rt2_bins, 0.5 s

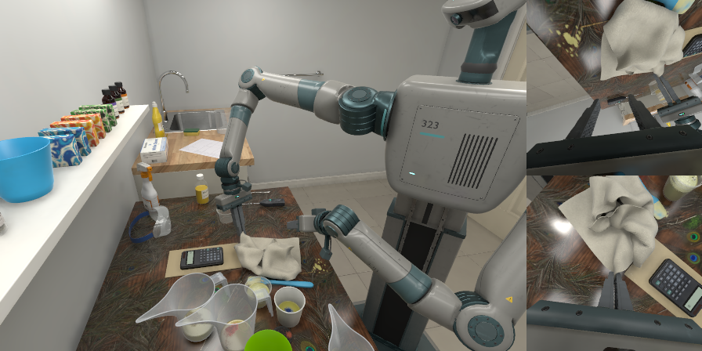R 229 -567 833, 7 25 -97, 97 -26 0, 4. L 168 -354 919, -46 -64 -62, 71 -68 18, 66. Camera 862 -38 1508, -73 -50 -46, -56 83 0

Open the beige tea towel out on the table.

0 128 128 128 128 128 128 245 109 124 91 156 126 141 123
